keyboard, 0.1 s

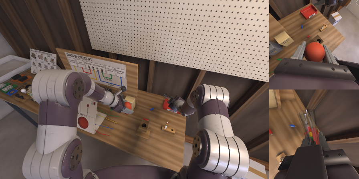R 270 661 561, -7 59 80, 60 -62 51, 32. L -34 575 428, 61 76 22, 33 0 -94, 55. Base. Camera 882, 0 70 72, 100 0 0

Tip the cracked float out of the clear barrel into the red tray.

R> d16 f14 w10 e1 l4 x32 L> x10
